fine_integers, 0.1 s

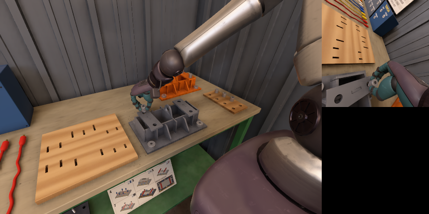R 530 85 93, 19 -15 -97, 70 72 2, 13, tips 15 29 124, 24 57 126, 6 58 125, -10 43 56, -22 42 51. Base. Camera 60 273 434, 71 -42 -56, -50 -87 1
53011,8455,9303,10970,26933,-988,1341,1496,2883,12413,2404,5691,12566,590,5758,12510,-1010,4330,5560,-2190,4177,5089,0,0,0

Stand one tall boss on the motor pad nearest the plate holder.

53028,8466,8692,10970,26924,-999,14,1734,4356,12012,2198,4793,12246,574,5173,12267,-1023,4360,5534,-2150,4176,5092,-1,-8,1
